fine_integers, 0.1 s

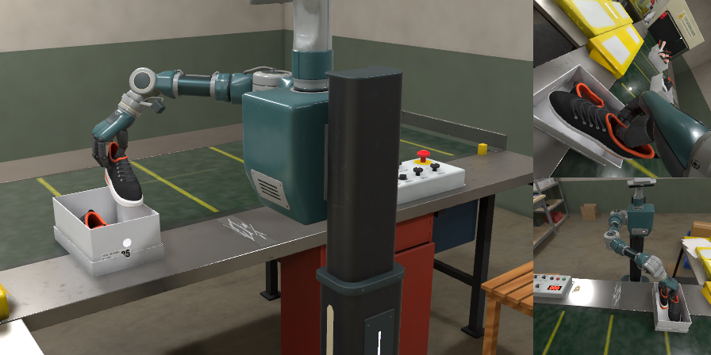R 644 179 209, 15 0 -99, -4 100 0, 0, tips 16 39 123, 21 56 125, 4 53 125, -12 49 121, -28 52 109. Camera -922 753 696, 79 -53 -31, -56 -83 -1
64398,17912,20935,-548,29934,-19,18,1586,3899,12340,2111,5581,12488,414,5253,12450,-1236,4884,12100,-2781,5245,10893

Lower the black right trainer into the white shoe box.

64904,19997,20931,-426,29867,31,0,1633,5396,11751,2045,4650,12117,437,4905,12307,-1213,4730,12017,-2773,5242,10894
